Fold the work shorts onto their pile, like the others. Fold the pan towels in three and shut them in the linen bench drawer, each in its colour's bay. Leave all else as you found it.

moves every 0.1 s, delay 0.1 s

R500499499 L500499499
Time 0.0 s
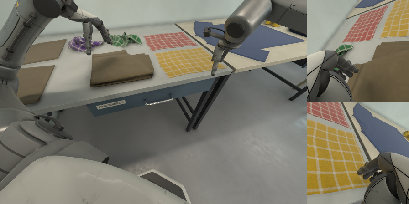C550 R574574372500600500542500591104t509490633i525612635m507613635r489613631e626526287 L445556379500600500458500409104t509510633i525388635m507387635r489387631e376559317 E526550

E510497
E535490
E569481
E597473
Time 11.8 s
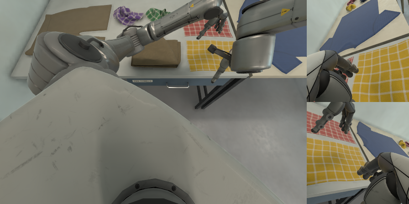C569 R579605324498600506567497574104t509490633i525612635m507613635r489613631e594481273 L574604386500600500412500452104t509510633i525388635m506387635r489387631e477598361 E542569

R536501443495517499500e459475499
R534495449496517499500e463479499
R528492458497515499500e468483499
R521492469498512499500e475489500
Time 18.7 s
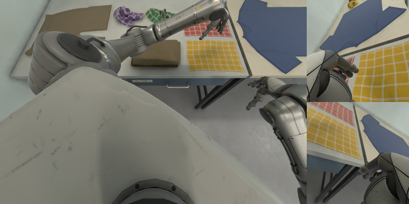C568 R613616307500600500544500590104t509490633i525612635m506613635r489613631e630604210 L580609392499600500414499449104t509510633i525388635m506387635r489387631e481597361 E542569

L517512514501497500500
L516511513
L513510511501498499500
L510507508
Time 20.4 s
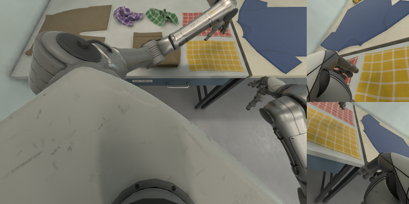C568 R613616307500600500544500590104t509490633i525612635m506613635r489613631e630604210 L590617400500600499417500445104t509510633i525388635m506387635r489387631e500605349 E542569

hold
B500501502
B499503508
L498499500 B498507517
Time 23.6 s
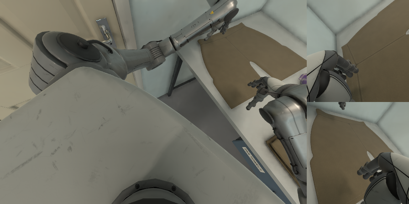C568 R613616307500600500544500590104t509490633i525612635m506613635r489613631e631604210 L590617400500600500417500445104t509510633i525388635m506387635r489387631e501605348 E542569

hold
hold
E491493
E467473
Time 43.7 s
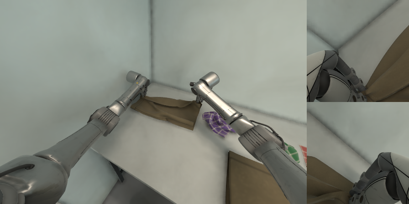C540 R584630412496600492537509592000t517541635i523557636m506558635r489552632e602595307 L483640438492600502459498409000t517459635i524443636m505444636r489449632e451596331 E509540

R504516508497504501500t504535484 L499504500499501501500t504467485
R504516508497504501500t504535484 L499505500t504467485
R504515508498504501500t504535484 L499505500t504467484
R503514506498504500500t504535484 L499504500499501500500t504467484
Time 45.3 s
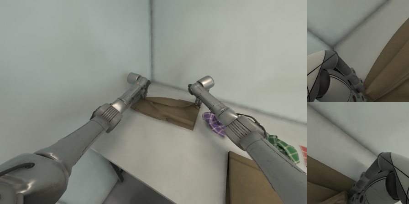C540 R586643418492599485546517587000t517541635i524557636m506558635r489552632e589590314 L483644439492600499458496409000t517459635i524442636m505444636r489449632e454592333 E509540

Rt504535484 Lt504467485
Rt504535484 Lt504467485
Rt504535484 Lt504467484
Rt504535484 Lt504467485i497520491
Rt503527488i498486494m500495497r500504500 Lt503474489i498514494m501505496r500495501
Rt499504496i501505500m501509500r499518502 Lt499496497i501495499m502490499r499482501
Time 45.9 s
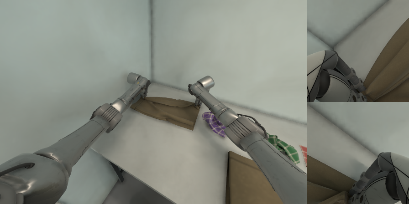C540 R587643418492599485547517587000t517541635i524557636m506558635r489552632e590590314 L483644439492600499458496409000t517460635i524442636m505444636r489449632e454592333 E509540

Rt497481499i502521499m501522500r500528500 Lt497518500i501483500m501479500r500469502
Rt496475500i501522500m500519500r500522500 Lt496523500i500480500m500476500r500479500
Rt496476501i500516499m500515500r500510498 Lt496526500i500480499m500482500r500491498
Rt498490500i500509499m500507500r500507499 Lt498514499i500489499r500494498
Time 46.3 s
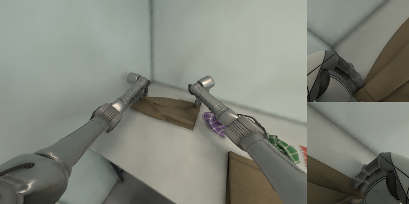C540 R587643418492599485547517587038t514524634i525577636m507578635r489578632e590590314 L483644439491600499458496409037t514476634i525424636m506421636r489422633e454592333 E509540

Lt500503500m500498500
Lt500498500
hold
Lt500498500
hold
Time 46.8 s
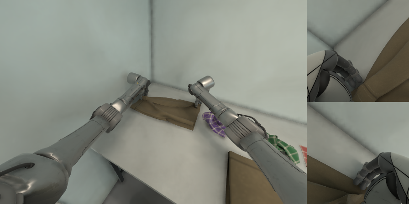C540 R587643418492599485547517587049t513518634i525583635m507583635r489584631e590590314 L483644439491600499458496409049t513482634i525417635m506417635r489416631e454592333 E509540

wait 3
R500496498 L500497498
R500493499501499500500 L501494498
R500489499503498499500 L502490497502499499500
R500486499504498498500 L502486497503498499500
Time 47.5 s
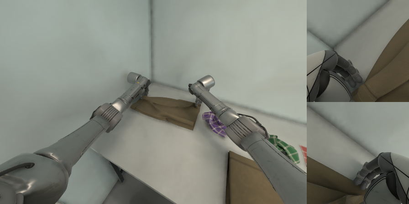C540 R587642418492599486546516587049t513518634i525583635m507583635r489584631e590590314 L483643439492600500458496409049t513482634i525417635m506417635r489416631e454592333 E509540

R499483498504498498500e508497499 L501484497503498499500
R500482498504497498500 L501481497504499498500
R500482498504496498500 L501481497504498498500
R499482497504496498500 L501482496503497498500
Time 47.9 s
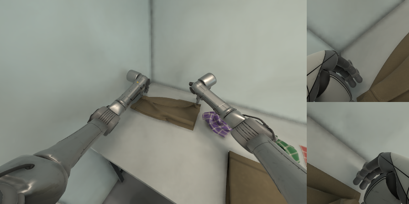C540 R587635418496600492543509590049t513518634i525583635m507583635r489584631e595590312 L484636439494600505460502408048t513482634i525417635m506417635r489416631e451595331 E509540

R499482497505495498500 L502482495502496498500
R499482496505495499500 L502482494502496498500
R499482495504494499500 L503482492503495498500
R497482493504494499500 L503482491503495498500
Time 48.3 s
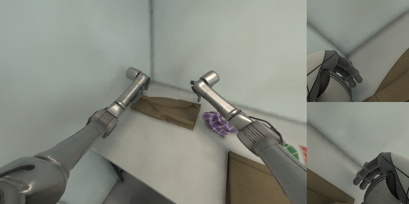C540 R587627418499600499535501594049t513518634i525583635m507583635r489584631e602591309 L485628437496599509467508406048t513482634i525417635m506417635r489416631e449599329 E509540

R496483492504494499500 L503483489502495498500
R496483491504494499500 L503484488502495498500
R496485491503494499500 L504485487502496499500
R497487491503495499500 L504487488502496499500
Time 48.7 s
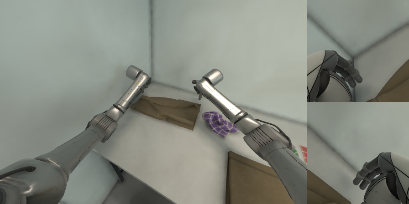C540 R585620415501600505528495596049t513518634i525583635m507583635r489584631e606592307 L486622434498599513473512404048t513482634i525417635m506417635r489416631e448602327 E509540

R497490492503496499500 L502490490501497499500
R497493495 L501492492501498499500
R498496497501499500500
R499498498500499500500 L500498498
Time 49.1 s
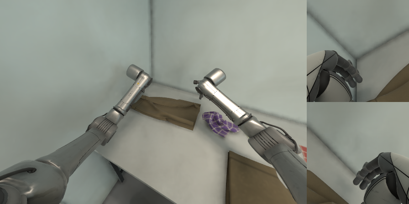C540 R584617413502600509523491597049t513518634i525583635m507583635r489584631e609593304 L488618430499599515477514404048t513482634i525417635m506417635r489416631e448605326 E509540

hold
hold
R495499497501500500500t500503500m500499500r500499500 L499500498m500501500r500501500
R490499495502499500500t501506500i500496500m500496500r500496500 L498501497501500499500t501496500i500503500m500504500r500504500
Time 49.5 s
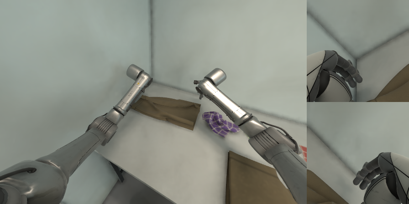C540 R584617413502600509522491597049t513518634i525583635m507583635r489584631e610593304 L488618430499599515477514404048t513482634i525417635m506417635r489416631e448605325 E509540

R485500494503498499500t501509500i500493500m500493500r500493500 L496503496503500499500t501493500i500507500m500508500r500508500
R481500493505498499500t502510500i500490500m500490500r500490500 L495504495504501499500t502490500i500510500m500510500r500510500
R476502491506498499500t502511500i500489500m500489500r500489500e497510496 L495505495504501498500t502489500i500511500m500511500r500511500
R473505490506497499500t502510500i500489500m500489500r500489500 L495507495504501498500t502490500i500511500m500511500r500511500
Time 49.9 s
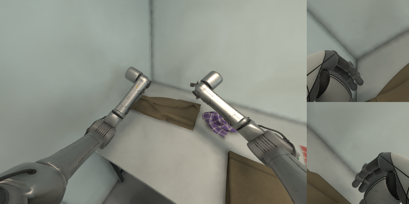C540 R577617410502599514520485597029t515529634i525574635m507574635r489575631e609597303 L487620429501598519477518404031t515473634i525425635m506426635r489426631e446608323 E509540

R473506491506496499500t502509500i500489500m500490500r500489500 L496508496505501498500t501491500i500511500m500511500r500511500
R474506492506497500500t500506498i499496499m500498499r500494500 L496509496505501498500t501492500i500504500m500505499r500505500
R474508493506497500500t500499500i500499500m500499500r500499500 L497509496505502498500t500498500i500504500m500503499r500504500
R475509493506497499500t500500501i500498500m500498500r500499500 L497509496505502498500t500497500i500503500m500501500
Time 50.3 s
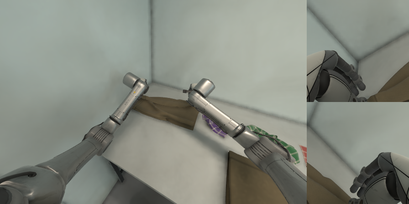C540 R566620407503597524515476596009t517539633i524563635m507564635r489563631e607602300 L485623428504597526476526406010t516462634i525436635m506437635r489437632e443614319 E509540

R477510494506497499500t500503499i500498499m500499499 L498510496504501498500t500496498i499504499m500502500
R477511495506496499500t502517494i499490497m500495498r500498500 L498509496505501498500t500500501i500501500m500500501
R479512495506497499500t500501500i500499500m500499500 L498511497505501498500t500499500i500501500m500501500
R480511496507497499500t500505499i500498500m500498500 L498512498505501498500t501491497i500505498m500503498
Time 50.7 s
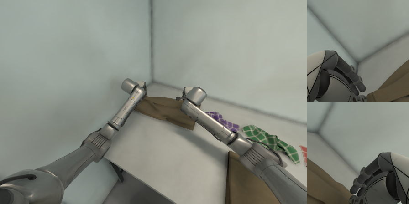C540 R556625406503595532510468594000t518546631i524558634m507561634r489562631e604609297 L484628427507594532475533409006t517461634i524439635m506438635r489438632e441619314 E509540

R482512497507497499500t500512495i499494497m500497499 L498513499505501498500t500499500i500500501m500501500
R483512498506497499500t499496501i500503501m500501501 L499513498504501498500i500498501m500499501
R484513499504497500500t499501500i500499500m499500500e492507497 L499512498503501498500m500498501
R486514501503498500500t498492503i500503501m500502501e491505499 L499512499
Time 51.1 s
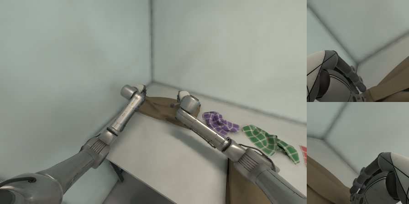C540 R548631405503591541505459591000t518545632i525560635m506561635r489562631e599615294 L484634427510592538475540412005t517460634i525439636m506439635r489438632e440624309 E509540

R487517503t499499500i500501500m500499500e487506501 L499513501501500500500
R486519504t499495502i500502501m500501501e484506502 L500514502501500500500
R488518504e485505502 L501514503
R490516504e487504502 L501512502
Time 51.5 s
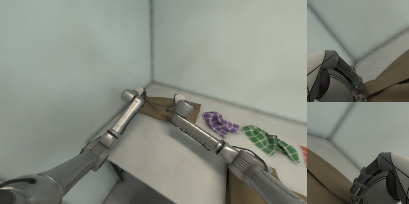C540 R543638407502591542504458591004t517541634i525561635m506561635r489562631e595617294 L484640428511591539475540412005t517460634i525438636m506439635r489438632e440625308 E509540

R493513503e489503502 L501508501
R494509502e491502502 L501505500
Re495500502
L500500499
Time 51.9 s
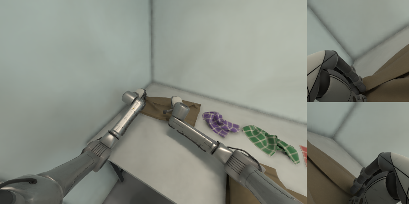C540 R540643409502591542504458591006t517540635i525561635m506562635r489562631e591619294 L484644429511591539475541412005t517460634i525438636m506439635r489438632e442625307 E509540

R500499499
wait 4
R501499500 L501498499
hold
hold
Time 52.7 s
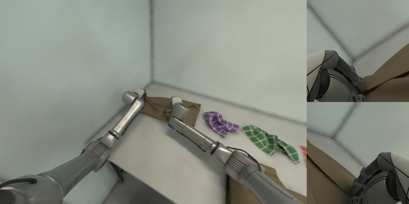C540 R540643409502591542504458590006t517540635i525561635m506562635r489562631e591619294 L484644429511591539475541412005t517460634i525438636m506439635r489438632e442625308 E509540

hold
R501498500 L501499500
R502499502 L501500502
R503500505 L502501505
R503500507 L504501507
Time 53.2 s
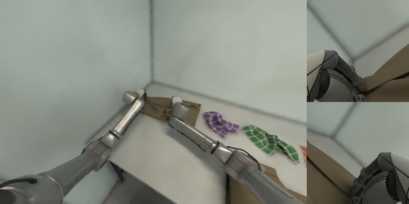C540 R540643410502591542505458591006t517540635i525561635m506562635r489562631e591618295 L485644430511591539475541412005t517460634i525438636m506439635r489438632e442625308 E509540

R504500509 L505501508
R505500509 L504502508
R506499510500501500500 L504501508
R506499510 L505500508
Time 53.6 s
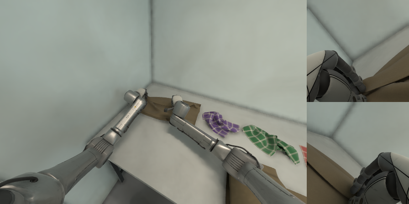C540 R542644414502591542505458591006t517540635i525561635m506562635r489562631e589616297 L486645434511591539475540412005t517460634i525438636m506439635r489438632e445622312 E509540

R505499510 L505499508
R505499510 L505498508
R506499510 L504499507
R506499510 L504499506
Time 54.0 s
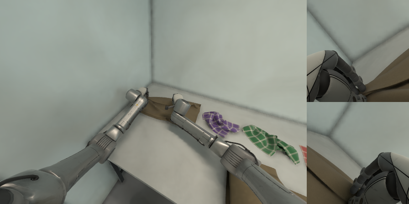C540 R544644418503591542505458591006t517540635i525561635m506562635r489562631e588615299 L488645438511591539475540412005t517460634i525438636m506439635r489438632e447619314 E509540

R506498510 L504499506
R506498510 L505499507
R506499510 L505498507
R506499511 L505498507
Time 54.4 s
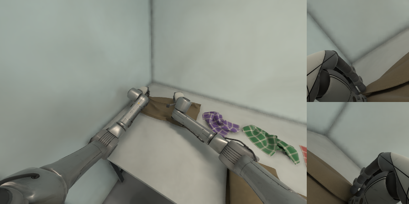C540 R547644423503591542505458591006t517540635i525561635m506562635r489562631e586612302 L490645441511591539475540412005t517460634i525438636m506439635r489438632e450616317 E509540

R505498511 L504498506
R505498510e495490509 L504498506
R505498509 L503499506
R506498510 L504498506
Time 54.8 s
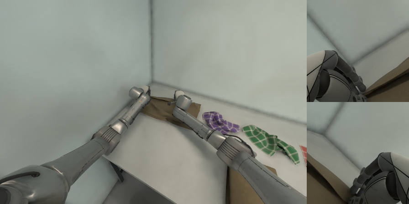C540 R549644429503591542505458591006t517540635i525561635m506562635r489562631e584608305 L492645445511591539475540412005t517460634i525438636m506439635r489438632e454612320 E509540

R506499510 L503499505
R506498510 L504498505
R506499510 L504498506
R505498509 L504499506
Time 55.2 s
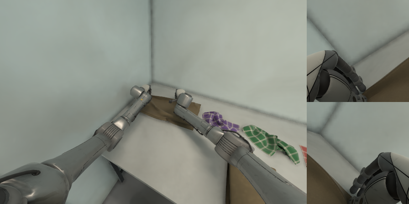C540 R551644433503591542505458591006t517540635i525561635m506562635r489562631e582606307 L493645447511591539475541412005t517460634i525438636m506439635r489438632e456609322 E509540

R505498509 L505498506
R507499509 L504498504
R506498509 L504498503
R505498507 L502499502
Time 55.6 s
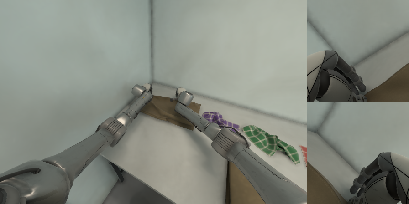C540 R554644438503591542505458591006t517540635i525561635m506562635r489562631e579602310 L495645451511591539475541412006t517460634i525438636m506439635r489438632e459605325 E509540

R503498505 L502498502
R502498503
hold
hold
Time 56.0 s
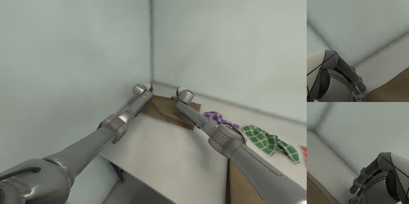C540 R555644441502591542505458591006t517540635i525561635m506562635r489562631e575599313 L496645452511591539475541412006t517460634i525438636m506439635r489438632e461602326 E509540

hold
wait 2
R500498497
hold
L500498497
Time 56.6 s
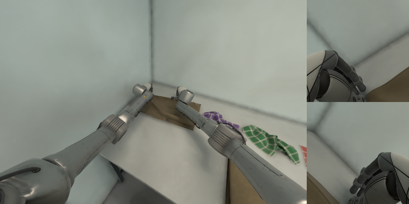C540 R555644441503591542505458591006t517540635i525561635m506562635r489562631e576599312 L496645452511591539475541412006t517460634i525438636m506439635r489438632e461602326 E509540

hold
hold
R501494497499498500500t500498500i500501500m500501500r500501500 L501494496t500502500i500499500m500498500r500498500
R502489496498497500500t499495500i500505500m500505500r500505500 L503489494499499500500t499505500i500495500m500495500r500494500
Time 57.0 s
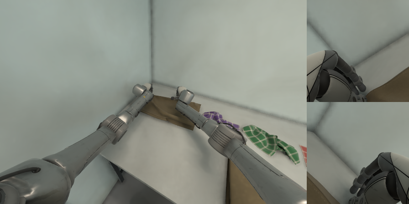C540 R555644441502591542505458591006t517540635i525561635m506562635r489562631e576600312 L496645452511591539475541412006t517460634i525438636m506439635r489438632e461603326 E509540

R503483495497495500500t499492500i500508500m500508500r500508500 L505483491498498500500t499508500i500492500m500492500r500491500
R504480494496493500500t498490500i500510500m500510500r500509500 L508479489497497501500t498510500i500490500m500490500r500491500
R506480493495492500500t498489499i500511500m500511500r500510500 L509479486496497501500t498511500i500489500m500489500r500490500
R507482492494491500500t498489499i500511500m500511500r500511500 L510481484496497501500t498511500i500489500m500489500r500490500
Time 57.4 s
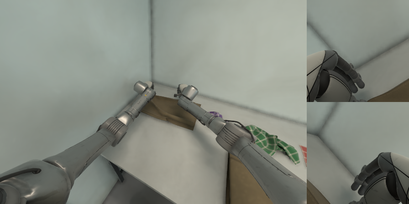C540 R557637440500593538497462593024t515530635i525571635m506571635r489571631e583597313 L498638448509593536477537410025t515470634i525429635m506429635r489428632e460605325 E509540

R507486491493491500500t498490499i500510500m500510500r500511500 L510483482496497501500t498510500i500490500m500490500r500490500
R507489490494492499500t499493500e518479504 L510485480497497501500r500493500e498503498
R508489489494492498500e517480503 L511487479497498501500e492502499
R509490488494492498500e515482502 L510489479497499501500e491501501
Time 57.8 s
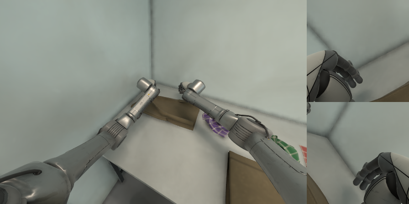C540 R560633436497595530485470594047t513519634i525582635m506582635r489583631e593590313 L503632441506594532481533407047t513481634i525418635m507417635r489417632e460608322 E509540

R509491488494492499500 L511490478497499500500e492501501
R509491488494492499500 L513490477497498500500e493499502
R509492487494492499500 L514491476496498500500e491497503
R510492486494492499500 L514492475496498501500e490496504
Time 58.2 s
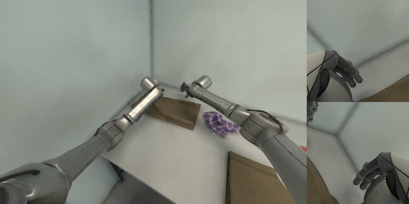C540 R563630431496598521473479594048t513518634i525583635m506583635r489583631e601583313 L508628432505596529484529406048t513481634i525417635m507417635r489416632e456610322 E509540

R511493486494493498500 L515493473497499501500e496499501
R511494486495493498500 L515493472497499500500e502502498
R512495484494492499500 L515494470496498500500e499500500
R513495483494492499500 L514495469496498501500e499500501
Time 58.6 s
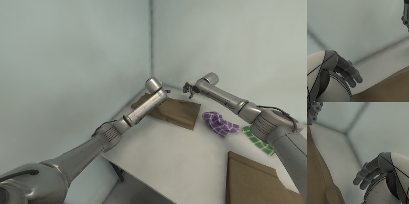C540 R569627425497599512461488591048t513518634i525583635m506583635r489583631e609577312 L515625419503597524486524404048t513481634i525417635m507417635r489416632e452611321 E509540

R513495484494492498500 L514495468497498501500e503503498
R513496484494492498500 L515495467497499500500e502501498
R512497485495493499500 L514496469497499500500e500498501
R509497486496494499500 L512497472497499501500e503499501
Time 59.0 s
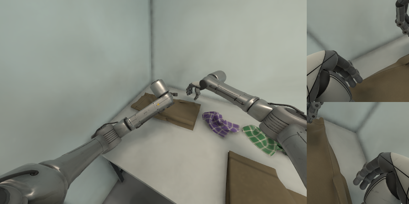C540 R574626419498600505451495587048t513518634i525583635m506583635r489583631e612574311 L521623407503598521488522403048t513481634i525417635m507417635r489416632e452612320 E509540

R507498488496496499500 L510499478497499501500e507501499
R505498492497497499500 L507500485
R502499495 L503500492
hold
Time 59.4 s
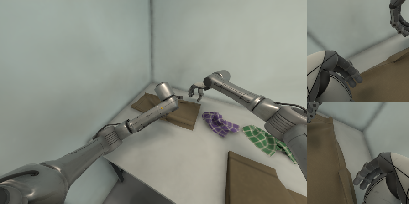C540 R577626415500600500446500584048t513518634i525583635m506583635r489583631e615572309 L525623399502598519490519402048t513481634i525417635m507417635r489416632e453613319 E509540

hold
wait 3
R498499499 L499500500
hold
hold
